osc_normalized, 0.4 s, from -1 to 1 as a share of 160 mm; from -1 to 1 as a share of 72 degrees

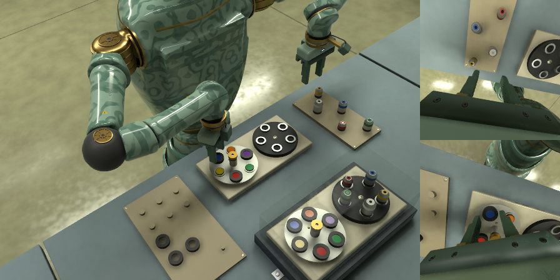R 325 -115 917, 0 0 -100, -50 87 0, 42. L 316 261 985, -1 0 -100, 0 -100 0, 47. Camera 936 -494 1764, -58 34 -74, 58 81 -8

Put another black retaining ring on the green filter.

[0.179, -0.227, 0.211, 0.001, -0.002, 0.026, 0.23, 0.000, 0.000, 0.000, 0.000, 0.000, 0.000, 0.14]
